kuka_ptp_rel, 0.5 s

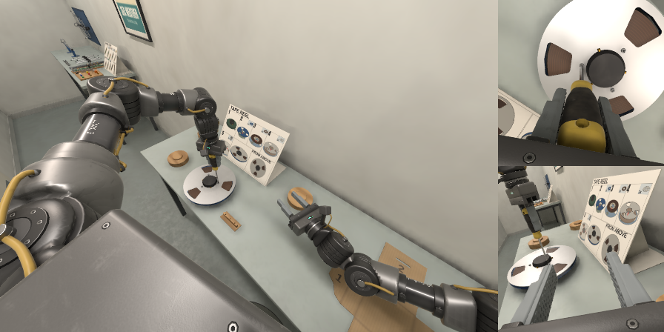R joints 55 21 -109 101 33 -17 -128, 498 97 211, 50 86 -9, 86 -50 0, 55. L joints 93 53 -110 85 -72 3 135, 531 457 188, 0 0 -100, -21 98 0, 33. Torso joints 874. Base. Head 30 46. Camera 120 41 751, 60 35 -72, 50 -87 0

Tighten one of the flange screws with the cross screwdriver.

R: PTP_REL {A1 0.02, A2 -0.04, A3 0.02, A4 -0.12, A5 -0.06, A6 0.04, A7 0.10}
L: PTP_REL {A1 -0.43, A2 -0.32, A3 -0.27, A4 -0.83, A5 0.47, A6 0.27, A7 -2.39}
L: GRIP(0.5)
